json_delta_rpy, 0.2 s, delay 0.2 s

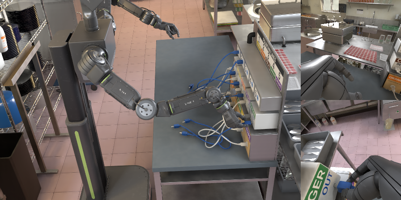R 728 -315 196, 78 28 -56, -3 -88 -47, 4, tips 12 27 105, 13 50 106, 6 37 53, -8 36 47, -18 35 43. L 445 364 333, 45 -54 -71, -76 -65 1, 15, tips 13 -20 104, 13 -59 105, 5 -36 63, -8 -34 55, -18 -33 50. Base. Camera 428 -1563 1178, -7 83 -55, 100 3 -9

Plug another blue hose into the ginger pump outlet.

{"right": {"position": {"x": 2.3, "y": 0.9, "z": 0.0}, "grip": 0.00}}
